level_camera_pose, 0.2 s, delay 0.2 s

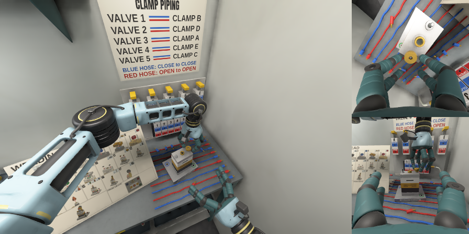R 112 457 204, -51 -7 86, 86 0 51, 112, tips 19 -66 131, 19 66 131, -19 66 131, -19 -66 131. L 67 462 373, 0 100 0, -88 0 47, 33, tips 19 25 131, 19 -24 131, -19 -24 131, -19 24 131. Base. Camera 1468, 0 62 78, 100 0 0
R528614301449493586586500551112t500500500i500500500m500500500r500500500 L517616343500600500412500547033t500500500i500500500m500500500r500500500 B500500500

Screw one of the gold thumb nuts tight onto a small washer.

L517616343500600500412500547019t500492500i500508500m500508500r500494500
